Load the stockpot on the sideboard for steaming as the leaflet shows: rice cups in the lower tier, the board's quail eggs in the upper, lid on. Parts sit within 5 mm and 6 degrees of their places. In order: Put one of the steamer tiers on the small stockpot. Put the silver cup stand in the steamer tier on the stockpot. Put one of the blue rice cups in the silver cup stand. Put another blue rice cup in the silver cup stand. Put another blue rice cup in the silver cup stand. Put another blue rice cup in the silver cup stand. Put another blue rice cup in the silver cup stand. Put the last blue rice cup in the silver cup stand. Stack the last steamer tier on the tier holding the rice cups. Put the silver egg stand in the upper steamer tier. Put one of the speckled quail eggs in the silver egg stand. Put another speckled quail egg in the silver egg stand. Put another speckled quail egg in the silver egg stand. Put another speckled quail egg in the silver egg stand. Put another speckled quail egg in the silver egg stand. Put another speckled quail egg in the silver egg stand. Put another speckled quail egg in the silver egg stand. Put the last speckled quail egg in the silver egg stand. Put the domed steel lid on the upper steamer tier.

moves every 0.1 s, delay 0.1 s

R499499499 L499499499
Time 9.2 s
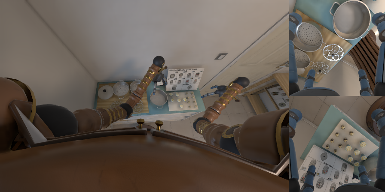C567 R668717338500600500400500509195t500390679i609500679m500609679r391500679e594665266 L525702370500600500600500491195t500610679i610500679m500390679r390500679e466664290

B500496503
B501487509
B502475517
B504465524
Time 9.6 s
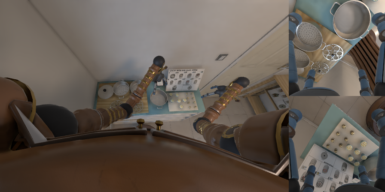C567 R670716338500600500400500509195t500390679i609500679m500609679r391500679e597665267 L526702371500600500600500491195t500610679i610500679m500390679r390500679e469664291

B504459529
L503500499 B505457531
B504459529
B504465525
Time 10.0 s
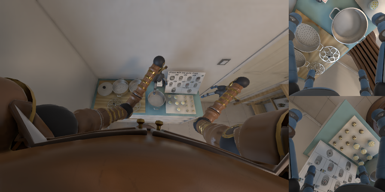C567 R668717338499600500400499509195t500390679i609500679m500609679r391500679e593665267 L525702371499600500600501491195t500610679i610500679m500390679r390500679e465664291

B502475518
B501487510
hold
hold
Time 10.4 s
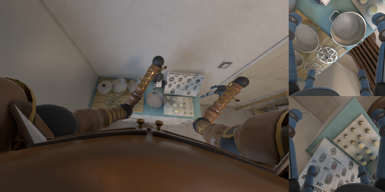C567 R667717338499600500400499509195t500390679i609500679m500609679r391500679e592666266 L523702370500600500600500491195t500610679i610500679m500390679r390500679e464664290

hold
hold
hold
R502500499
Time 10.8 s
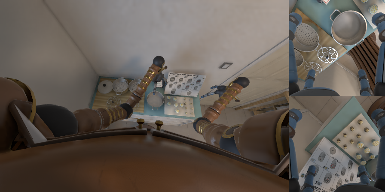C567 R669717338500600500400500509195t500390679i609500679m500609679r391500679e595665267 L525702370500600500600500491195t500610679i610500679m500390679r390500679e467664290

hold
hold
hold
Rt500497498i498500500m500498500r502500500
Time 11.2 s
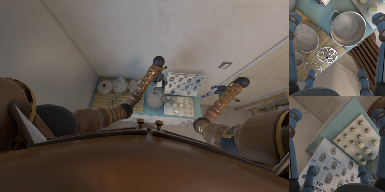C567 R668717338499600500400499509195t500390679i609500679m500609679r391500679e594665266 L525702370500600500600500491195t500610679i610500679m500390679r390500679e465664290

Rt500480488i492500502m500492502r508500502 L499499499
Rt500477487i483500505m500483505r517500505
Rt500476485i482500505m500482505r518500505
Rt500484488i482500504m500482504r518500504
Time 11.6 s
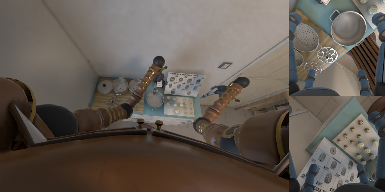C567 R668717338500600500400500509195t500371668i599500682m500599682r401500682e595665266 L525702370500600500600500491195t500610679i610500679m500390679r390500679e466664290

Rt500490492i482500503m500482503r518500503
Rt500496496i482500502m500482502r518500502
Ri482500501m500482501r518500501
Ri482500500m500482500r518500500
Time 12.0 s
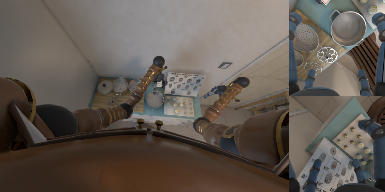C567 R668717338500600500400500509195t500359658i577500686m500577686r423500686e594665266 L525702370500600500600500491195t500610679i610500679m500390679r390500679e466664290

Ri482500500m500482500r518500500
Ri482500499m500482499r518500499
Ri483500498m500483498r517500498
Ri483500497m500483497r517500497
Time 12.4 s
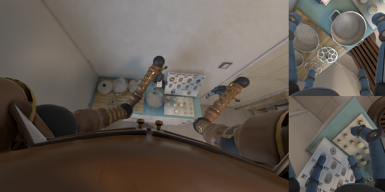C567 R668717338500600500400500509175t500359658i554500685m500554685r446500685e594665266 L525702370500600500600500491195t500610679i610500679m500390679r390500679e466664290

Ri485500497m500483497r515500497
Ri488500497m500483496r512500497
R498498498i492500497m500484495r508500497
Ri494500497m500484494r506500497
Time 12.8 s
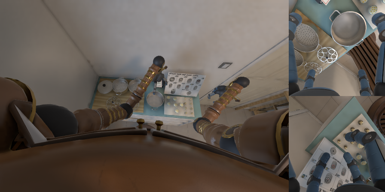C567 R668717338500600500400500509158t500359658i539500682m500536681r461500682e595665266 L525702370500600500600500491195t500610679i610500679m500390679r390500679e466664290

R498498498m500484494
Rm500485493
Rm500485492r501500499
Rm500486491
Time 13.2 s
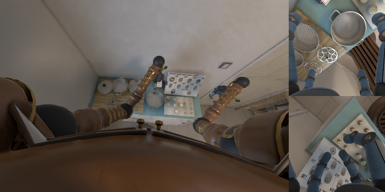C567 R668716338500600500400500509137t500359658i535500679m500516673r465500679e594665266 L525702370500600500600500491195t500610679i610500679m500390679r390500679e466664290

Rm500486491 Lt500501499i501500499m500499499r499500499
Rm500487490 Lt500508495i508500496m500492496r492500496
Rm500487490 Lt500519488i518500490m500482490r482500490
Rm500488489 Lt500523484i525500486m500475486r475500486
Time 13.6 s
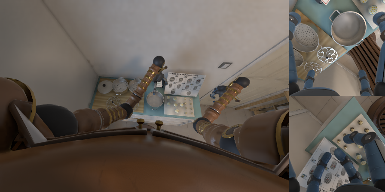C567 R668716338500600500400500509121t500359658i535500679m500500661r466500679e594665266 L525702370500600500600500491195t500618674i616500675m500384675r384500675e466664290

Rm500488489 Lt500519485i522500486m500478486r478500486
Rm500489488
Rm500490488
Rm500490487
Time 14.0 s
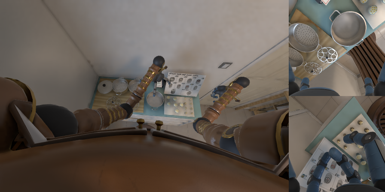C567 R668716338500600500400500509108t500359658i535500679m500486648r466500679e594665266 L525702370500600500600500491195t500636659i638500662m500362662r362500662e466664290

Rm500491487
R499498499m500492487
R499498501m500492487
R498497504m500494488
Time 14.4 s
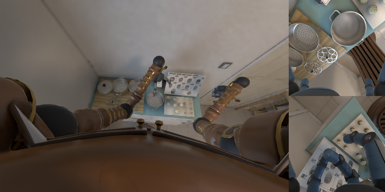C567 R668716338500600500400500509098t500359658i535500679m500476632r466500679e594665266 L525702370500600500600500491195t500637659i638500662m500362662r362500662e466664290

R496495508501501499500m500497490
R495493511m500499493e505498503
R493492515501501499500m500500494e507497503
R493491518502502498500m500500494e507496505
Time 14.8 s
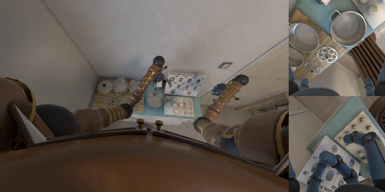C567 R667714342501600501401501511095t500359658i535500679m500473623r466500679e595665267 L525702370500600500600500491195t500637659i638500661m500362662r362500662e466664290

R491489521502502498500m500500494e507495506
R489488523502503498500m500501495e509495506
R487488525503503498500m500501495e510495507
R485488527503502498500e510494507
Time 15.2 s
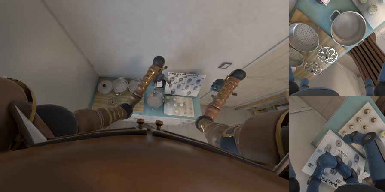C567 R662709354504600504401504515095t500359658i535500679m500474615r466500679e599663269 L525702370500600500600500491195t500637659i638500661m500362662r362500662e466664290

R483487528503503498500e511493508
R481487528503504499500e512493508
R478488527502503499500e512493508
R476489526502503498500e513492507
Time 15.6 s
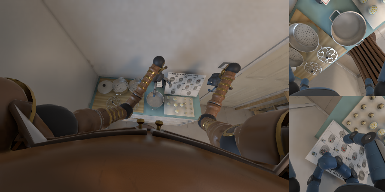C567 R656705365507600506402506520096t500359658i535500679m500474613r466500679e602661271 L525702370500600500600500491195t500637659i638500661m500362661r362500662e466664290

R474491525502504498500e513492506
R472493523502504499500e514492506
R470495520502504499500e514491506
R470497516501505499500e514491505
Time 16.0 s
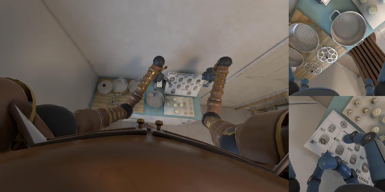C567 R643702378511599508404509526096t500359658i535500679m500474613r466500679e608658274 L525702370500600500600500491195t500637659i638500661m500362661r362500662e466664290

R469501513501505500500e514491505
R470504509500505500500e515490505
R470506505499505499500e515490504
R470508501499505499500e514490504
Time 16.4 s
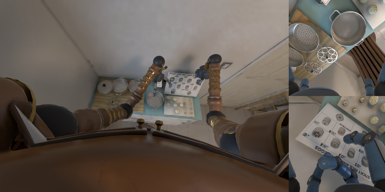C567 R630704382514599506407511534096t500359658i535500679m500474613r466500679e614654275 L525702370500600500600500491195t500637659i638500661m500362661r362500662e466664290

R471512497498506500500e514490503
R473514493498506500500e514490503
R475516488497506499500e514491502
R477518485497506499500e514491502
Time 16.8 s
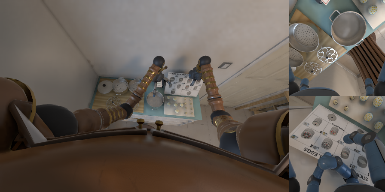C567 R620709380516599502410513542096t500359658i535500679m500474613r466500679e618652275 L525702370500600500600500491195t500637659i638500661m500362661r362500662e466664290

R480519482496507499500e513490502
R482519479496507499500e512490501
R485520477496506498500e512491501
R488520475495506498500e511492501
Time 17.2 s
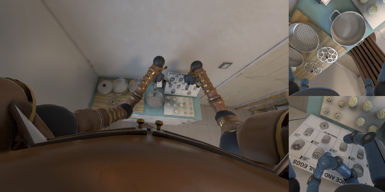C567 R611720371520598494416520551096t500359658i535500679m500474613r466500679e625648273 L525702370500600500600500491195t500637659i638500661m500362661r362500662e466664290

R489519474495506498500e510492501
R491518473496506498500e510492500
R494517473496506498500e509493500
R495515474496506498500e507494501
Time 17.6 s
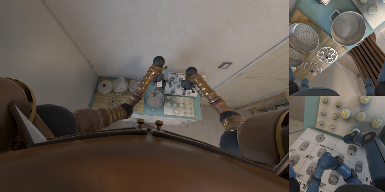C567 R608728359522597487422526557096t500359658i535500679m500474613r466500679e629645272 L525702370500600500600500491195t500637659i638500661m500362661r362500662e466664290

R497513476496505498500e506494502
R497512477496504498500e505495502
R498510480496504498500e504496502
R499508483497504498500e503497502
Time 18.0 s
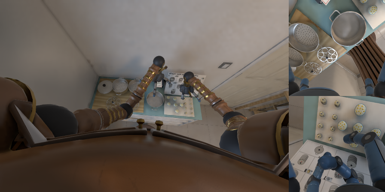C567 R608734350525595480427532561096t500359658i535500679m500474613r466500679e632643271 L525702370500600500600500491195t500637659i638500661m500362661r362500662e466664290

R499506486498503499500e503497502
R499504490e502498502
R499502494499501499500e500499503
R499500496
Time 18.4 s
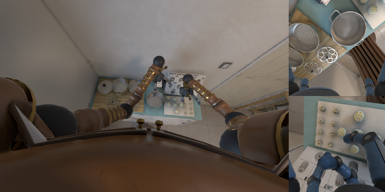C567 R608736345526594477430534563096t500359658i535500679m500474613r466500679e633642270 L525702370500600500600500491195t500637659i638500661m500362661r362500662e466664290

hold
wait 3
L499499500
L498499501500501500500
L498500503501503499500
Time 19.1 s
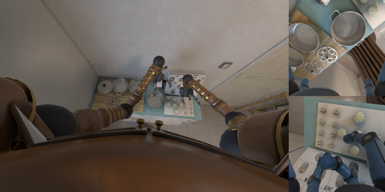C567 R608736345526594477430535562096t500359658i535500679m500474613r466500679e633642270 L525702370500600500600500491195t500637659i638500661m500362661r362500662e466664290

L498500505501503499500e497498507
L497500506501504499500e496497509
L496500508501505499500e496497510
L496500509501505499500e496497510
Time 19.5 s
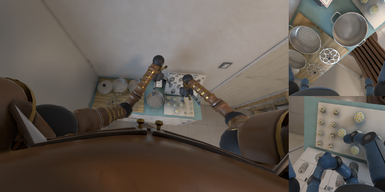C567 R608736345526594477430535562096t500359658i535500679m500474613r466500679e633642270 L525702373501600501599499486195t500637659i638500661m500362661r362500661e465663292

L495500510501505499500e495497511
L494501511501506499500e494496511
L492502512501507499500e492496512
L491502513501508499500e491496512
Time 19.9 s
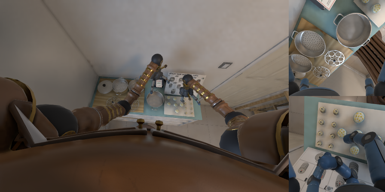C567 R608736345526594477430535562096t500359658i535500679m500474613r466500679e633642270 L523703379502600502597499476195t500637659i638500661m500362661r362500661e461662297

L490502513502508499500e490496512
L489503514502508499500e488496512
L487505514501508499500e487496513
L485506514501508499500e486496513
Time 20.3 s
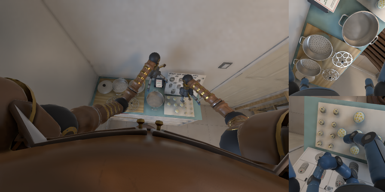C567 R608737345526594477430535562096t500359658i535500679m500474613r466500679e633642270 L519705385503600504593499464195t500637659i638500661m500362661r362500661e456661301

L483506514501508500500e485495513
L481507513501508500500e484495512
L479508512501509500500e483496511
L478509511500509500500e482496511
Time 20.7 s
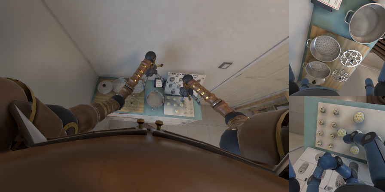C567 R608736345526594477430535562096t500359658i535500679m500474613r466500679e633642270 L513708391503600504588499453195t500637659i638500661m500362661r362500661e450660304

L477510511500508500500e482495511
L475511510500507501500e481495509
L474512508500507501500e481495508
L474511507500507500500e481496507
